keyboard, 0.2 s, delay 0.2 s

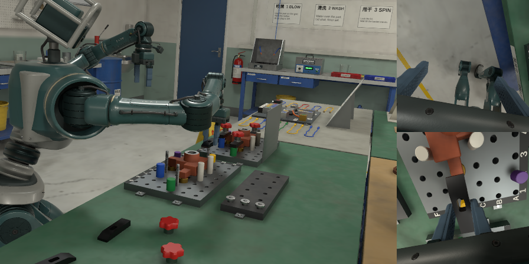R 66 360 1359, -1 100 0, -91 0 41, 26. L -217 204 1650, 0 100 0, 52 0 -86, 110. Base. Camera 467, 2 24 97, 100 -7 0

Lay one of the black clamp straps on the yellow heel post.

R> f1 x26
